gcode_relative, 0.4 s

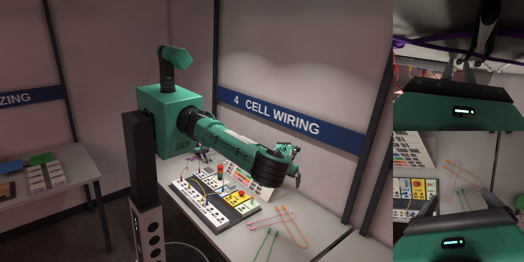R 435 -456 337, 34 8 -94, 22 -98 0, 110. L 533 344 17, -12 -81 -57, 99 -15 0, 25. Base. Camera -509 -1103 1089, 50 76 -42, 83 -55 -1

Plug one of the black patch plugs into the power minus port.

T2 G91 G1 X0.1 Y0.2 Z-0.9 A0.0 B0.0 C0.0 S0.5
